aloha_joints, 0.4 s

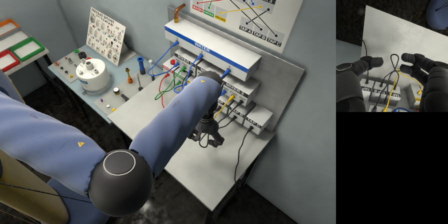R joints 97 73 -114 98 -71 -1 5, 669 -629 1045, 3 1 -100, -34 94 0, 40, tips 0 -32 159, 15 30 160, -15 31 160. Torso joints 918. Base. Camera 254 -970 1961, 35 49 -80, 76 -64 -6
[1.698, 1.271, -1.990, 1.707, -1.238, -0.011, 0.079, 0.26, 0.000, -0.032, 0.159, 0.015, 0.030, 0.160, -0.015, 0.031, 0.160, 0.918, 0.000, 0.000, 0.000]

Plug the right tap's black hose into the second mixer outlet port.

[1.634, 1.232, -1.994, 1.535, -1.153, 0.026, -0.058, 0.26, 0.000, -0.032, 0.159, 0.015, 0.031, 0.160, -0.015, 0.031, 0.160, 0.920, 0.000, 0.000, -0.001]
